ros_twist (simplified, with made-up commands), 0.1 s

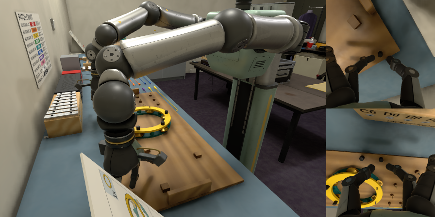R 678 -82 888, 0 -3 -100, 9 -100 3, 25, tips 0 -23 144, 23 103 129, 0 20 146, -23 101 131. L 704 355 866, -3 -2 -100, 71 70 -3, 26, tips 0 23 145, 23 -102 129, 0 -21 147, -23 -103 129. Base. Camera 769 685 1239, -39 -81 -43, -90 44 0

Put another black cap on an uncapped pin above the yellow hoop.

right_twist: {linear: {x: 0.002, y: 0.000, z: -0.015}, angular: {x: 0.00, y: 0.00, z: 0.00}}
right_gripper: {position: 0.025}
right_thumb: {thumb_x: 0.000, thumb_y: 0.000, thumb_z: 0.000}
right_index: {index_x: 0.000, index_y: 0.000, index_z: 0.000}
right_middle: {middle_x: 0.000, middle_y: 0.000, middle_z: 0.000}
right_ring: {ring_x: 0.000, ring_y: 0.000, ring_z: 0.000}
left_twist: {linear: {x: 0.000, y: 0.000, z: 0.000}, angular: {x: 0.00, y: 0.00, z: 0.00}}
left_gripper: {position: 0.026}
left_thumb: {thumb_x: 0.000, thumb_y: 0.000, thumb_z: 0.000}
left_index: {index_x: 0.000, index_y: 0.000, index_z: 0.000}
left_middle: {middle_x: 0.000, middle_y: 0.000, middle_z: 0.000}
left_ring: {ring_x: 0.000, ring_y: 0.000, ring_z: 0.000}
cmd_vel: {linear: {x: 0.000, y: 0.000}, angular: {z: 0.00}}
